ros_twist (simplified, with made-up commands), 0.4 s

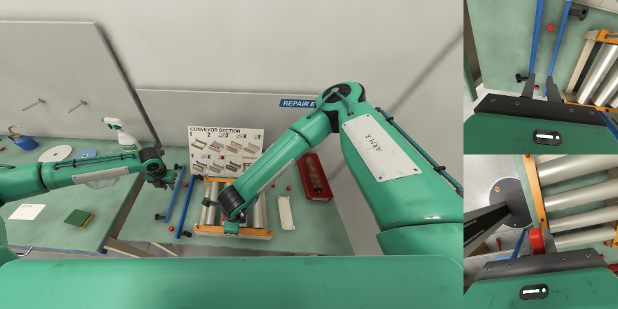R 318 -4 1045, 0 0 -100, 99 -12 0, 15. L 485 289 1032, 1 -1 -100, -7 -100 1, 24. Base. Camera 134 2 1673, 65 -1 -76, -1 -100 0

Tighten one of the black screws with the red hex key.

right_twist: {linear: {x: 0.003, y: -0.003, z: -0.008}, angular: {x: 0.00, y: 0.00, z: 0.00}}
right_gripper: {position: 0.000}
left_twist: {linear: {x: 0.000, y: 0.000, z: 0.000}, angular: {x: 0.00, y: 0.00, z: 0.00}}
left_gripper: {position: 0.024}
cmd_vel: {linear: {x: 0.000, y: 0.000}, angular: {z: 0.000}}
